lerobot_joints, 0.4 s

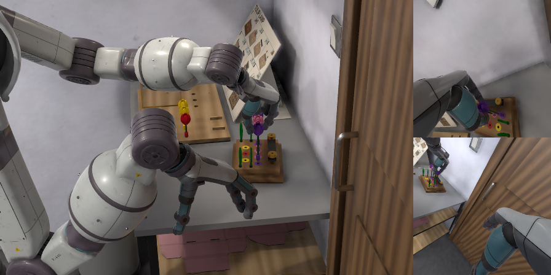R joints 16 1 38 140 21 -114 -24, 418 -406 257, 0 0 -100, 100 0 0, 119, tips 21 -13 152, 30 130 154, 6 130 155. L joints 60 20 -59 89 14 -89 52, 768 36 162, -1 20 -98, -100 -7 -1, 13, tips 21 -34 153, 23 -79 155, 9 -56 78. Torso joints 554. Base. Camera -42 -1424 1068, 36 80 -49, 90 -42 -3
{"right_j1.pos": 16.3, "right_j2.pos": 1.1, "right_j3.pos": 38.1, "right_j4.pos": 140.5, "right_j5.pos": 21.3, "right_j6.pos": -114.2, "right_j7.pos": -24.5, "right_grip.pos": 100, "right_thumb_x.pos": 21.3, "right_thumb_y.pos": -13.5, "right_thumb_z.pos": 151.9, "right_index_x.pos": 30.0, "right_index_y.pos": 129.6, "right_index_z.pos": 153.6, "right_middle_x.pos": 5.7, "right_middle_y.pos": 130.2, "right_middle_z.pos": 154.5, "left_j1.pos": 59.7, "left_j2.pos": 20.0, "left_j3.pos": -59.1, "left_j4.pos": 89.4, "left_j5.pos": 14.3, "left_j6.pos": -88.6, "left_j7.pos": 51.9, "left_grip.pos": 11, "left_thumb_x.pos": 21.0, "left_thumb_y.pos": -34.3, "left_thumb_z.pos": 152.9, "left_index_x.pos": 23.2, "left_index_y.pos": -79.5, "left_index_z.pos": 154.5, "left_middle_x.pos": 8.7, "left_middle_y.pos": -56.3, "left_middle_z.pos": 78.3, "t1.pos": 553.8, "forward.pos": 0.0, "left.pos": 0.0, "turn_left.pos": 0.0}

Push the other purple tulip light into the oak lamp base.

{"right_j1.pos": 16.3, "right_j2.pos": 1.1, "right_j3.pos": 38.1, "right_j4.pos": 140.5, "right_j5.pos": 21.3, "right_j6.pos": -114.2, "right_j7.pos": -24.5, "right_grip.pos": 100, "right_thumb_x.pos": 21.3, "right_thumb_y.pos": -13.4, "right_thumb_z.pos": 152.0, "right_index_x.pos": 30.0, "right_index_y.pos": 129.5, "right_index_z.pos": 153.6, "right_middle_x.pos": 5.7, "right_middle_y.pos": 130.2, "right_middle_z.pos": 154.5, "left_j1.pos": 59.2, "left_j2.pos": 20.0, "left_j3.pos": -59.3, "left_j4.pos": 88.9, "left_j5.pos": 13.8, "left_j6.pos": -87.8, "left_j7.pos": 52.0, "left_grip.pos": 0, "left_thumb_x.pos": 22.3, "left_thumb_y.pos": -42.8, "left_thumb_z.pos": 151.0, "left_index_x.pos": 24.2, "left_index_y.pos": -72.3, "left_index_z.pos": 152.7, "left_middle_x.pos": 8.7, "left_middle_y.pos": -56.3, "left_middle_z.pos": 78.2, "t1.pos": 553.8, "forward.pos": 0.0, "left.pos": 0.2, "turn_left.pos": 0.0}
